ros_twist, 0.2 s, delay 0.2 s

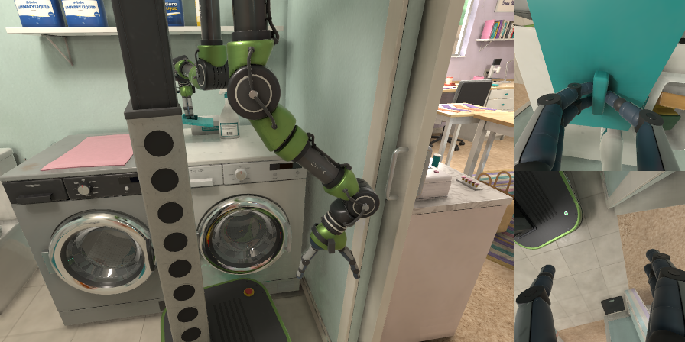R 253 -287 731, 7 -3 -100, 94 -34 8, 126, tips 0 -75 146, 12 74 147, -12 74 147. L 22 602 992, 4 -8 -100, 17 98 -7, 12, tips 0 15 144, 12 -14 146, -12 -14 146. Base. Camera -101 -761 1282, 29 87 -41, 95 -33 -2

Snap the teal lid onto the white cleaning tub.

right_twist: {linear: {x: 0.000, y: 0.000, z: 0.000}, angular: {x: 0.00, y: 0.00, z: 0.00}}
right_gripper: {position: 0.126}
right_thumb: {thumb_x: 0.000, thumb_y: 0.000, thumb_z: 0.000}
right_index: {index_x: 0.000, index_y: 0.000, index_z: 0.000}
right_middle: {middle_x: 0.000, middle_y: 0.000, middle_z: 0.000}
left_twist: {linear: {x: 0.019, y: 0.126, z: -0.007}, angular: {x: 0.00, y: -0.19, z: 0.00}}
left_gripper: {position: 0.000}
left_thumb: {thumb_x: 0.000, thumb_y: 0.000, thumb_z: 0.000}
left_index: {index_x: 0.000, index_y: 0.000, index_z: 0.000}
left_middle: {middle_x: 0.000, middle_y: 0.000, middle_z: 0.000}
cmd_vel: {linear: {x: 0.000, y: 0.000}, angular: {z: 0.00}}
